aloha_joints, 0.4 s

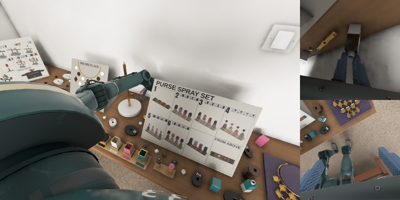R joints -21 137 35 116 -49 77 -137, 373 -242 413, 0 0 -100, 0 -100 0, 110. L joints 47 44 -48 45 100 -50 118, 624 400 79, 52 -41 -75, 61 79 0, 12. Torso joints 450. Base. Head 42 42. Camera 91 56 625, 55 50 -67, 67 -74 0
[0.824, 0.767, -0.835, 0.784, 1.746, -0.877, 2.053, 0.11, -0.365, 2.384, 0.603, 2.018, -0.850, 1.338, -2.384, 1.00, 0.450, 0.000, 0.000, 0.000, 0.733, 0.733]

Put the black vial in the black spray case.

[0.842, 0.831, -0.841, 0.899, 1.715, -0.905, 2.157, 0.00, -0.366, 2.384, 0.603, 2.018, -0.850, 1.338, -2.384, 1.00, 0.450, 0.000, 0.000, 0.000, 0.732, 0.733]
